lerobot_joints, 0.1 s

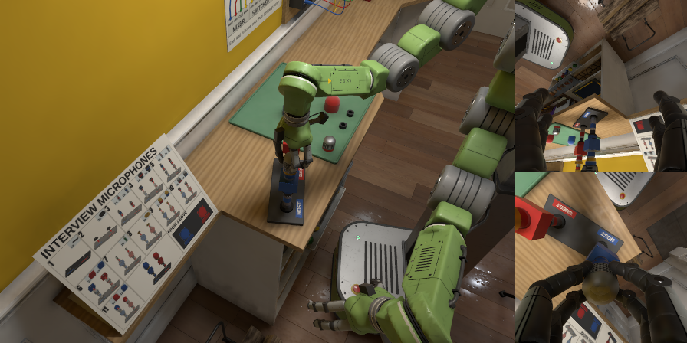R joints -43 29 24 57 125 141 40, 472 170 225, 0 0 -100, -62 78 0, 18, tips 19 -17 146, 18 17 146, -18 16 146, -18 -18 146. L joints 69 -4 49 57 132 165 -103, 305 503 179, 26 -43 -87, 85 52 0, 126, tips 18 74 147, 18 -74 147, -18 -74 147, -18 74 147. Torso joints 845. Base. Camera 435 830 946, 12 -64 -76, -98 -20 0
{"right_j1.pos": -43.1, "right_j2.pos": 28.5, "right_j3.pos": 24.2, "right_j4.pos": 56.8, "right_j5.pos": 125.0, "right_j6.pos": 141.3, "right_j7.pos": 39.7, "right_grip.pos": 14, "right_thumb_x.pos": 19.4, "right_thumb_y.pos": -16.8, "right_thumb_z.pos": 145.9, "right_index_x.pos": 18.4, "right_index_y.pos": 16.8, "right_index_z.pos": 145.7, "right_middle_x.pos": -18.4, "right_middle_y.pos": 16.3, "right_middle_z.pos": 145.6, "right_ring_x.pos": -18.4, "right_ring_y.pos": -17.7, "right_ring_z.pos": 145.7, "left_j1.pos": 69.1, "left_j2.pos": -4.2, "left_j3.pos": 49.5, "left_j4.pos": 56.7, "left_j5.pos": 131.5, "left_j6.pos": 165.2, "left_j7.pos": -103.5, "left_grip.pos": 100, "left_thumb_x.pos": 18.4, "left_thumb_y.pos": 74.0, "left_thumb_z.pos": 146.6, "left_index_x.pos": 18.4, "left_index_y.pos": -74.1, "left_index_z.pos": 146.5, "left_middle_x.pos": -18.4, "left_middle_y.pos": -74.1, "left_middle_z.pos": 146.5, "left_ring_x.pos": -18.4, "left_ring_y.pos": 74.1, "left_ring_z.pos": 146.5, "t1.pos": 844.7, "forward.pos": 0.0, "left.pos": 0.0, "turn_left.pos": 0.0}

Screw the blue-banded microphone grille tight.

{"right_j1.pos": -43.1, "right_j2.pos": 28.8, "right_j3.pos": 23.9, "right_j4.pos": 56.7, "right_j5.pos": 125.0, "right_j6.pos": 141.3, "right_j7.pos": 41.1, "right_grip.pos": 2, "right_thumb_x.pos": 17.4, "right_thumb_y.pos": -1.8, "right_thumb_z.pos": 139.9, "right_index_x.pos": 20.4, "right_index_y.pos": -2.2, "right_index_z.pos": 137.7, "right_middle_x.pos": -16.4, "right_middle_y.pos": -2.7, "right_middle_z.pos": 137.6, "right_ring_x.pos": -16.4, "right_ring_y.pos": -1.7, "right_ring_z.pos": 139.8, "left_j1.pos": 69.1, "left_j2.pos": -4.2, "left_j3.pos": 49.4, "left_j4.pos": 56.8, "left_j5.pos": 131.6, "left_j6.pos": 165.2, "left_j7.pos": -103.4, "left_grip.pos": 100, "left_thumb_x.pos": 18.4, "left_thumb_y.pos": 74.0, "left_thumb_z.pos": 146.6, "left_index_x.pos": 18.4, "left_index_y.pos": -74.1, "left_index_z.pos": 146.5, "left_middle_x.pos": -18.4, "left_middle_y.pos": -74.1, "left_middle_z.pos": 146.5, "left_ring_x.pos": -18.4, "left_ring_y.pos": 74.1, "left_ring_z.pos": 146.5, "t1.pos": 844.7, "forward.pos": 0.1, "left.pos": 0.1, "turn_left.pos": 0.0}
